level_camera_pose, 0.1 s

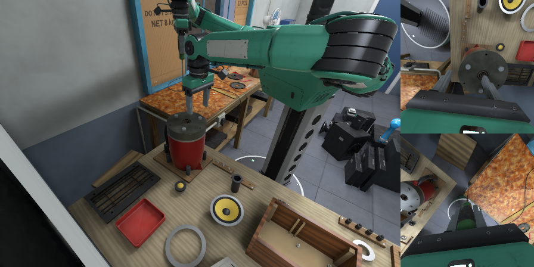R -78 201 876, 0 100 0, -22 0 97, 29. L 3 334 598, 1 100 0, -69 1 -72, 73. Base. Camera 602, 2 61 79, 100 -4 0
R481550469500600500478500597029 L501583400501600500431501428073 B500500500

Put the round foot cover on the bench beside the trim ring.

R481550469500600500478500597000 L498585401500600500437500423073
